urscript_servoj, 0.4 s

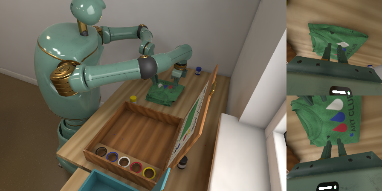R joints 116 -2 -107 55 -98 99 -132, 608 17 77, -6 3 -100, 41 91 0, 20. L joints 104 29 -87 119 104 -102 98, 497 53 74, 28 -13 -95, 41 91 0, 20. Torso joints 179. Base. Camera 421 -819 672, 0 78 -63, 100 1 1
servoj([2.0262, -0.0270, -1.8731, 0.9677, -1.7189, 1.7207, -2.3061]) # right
rq_move(209) # right
servoj([1.8083, 0.5022, -1.5270, 2.0724, 1.8113, -1.7822, 1.7106]) # left
rq_move(209) # left
set_torso([0.179])
set_base([0.000, 0.000, 0.0000])

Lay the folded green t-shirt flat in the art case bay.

servoj([2.0096, 0.1034, -1.8581, 1.0755, -1.6607, 1.7571, -2.3640]) # right
rq_move(116) # right
servoj([1.8305, 0.3847, -1.5571, 2.0132, 1.8702, -1.8003, 1.7791]) # left
rq_move(116) # left
set_torso([0.178])
